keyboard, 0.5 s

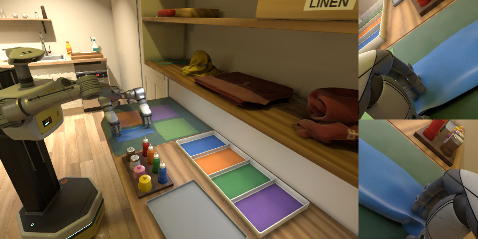R -400 682 1111, 0 100 -1, 55 -1 -83, 36, tips 14 25 134, 25 77 136, 7 77 135, -11 44 71. L -228 682 1223, 0 100 -1, -56 1 83, 35, tips 14 -25 134, 26 -76 135, 7 -76 135, -11 -43 71. Base. Camera 699, 1 46 89, 100 -2 0

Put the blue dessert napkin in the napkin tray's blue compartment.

R> d6 s7 x18 thumb 2 9 0 index 0 -11 0 middle 0 -11 0 L> d4 s8 x19 thumb 2 -10 0 index 0 11 0 middle 0 11 0
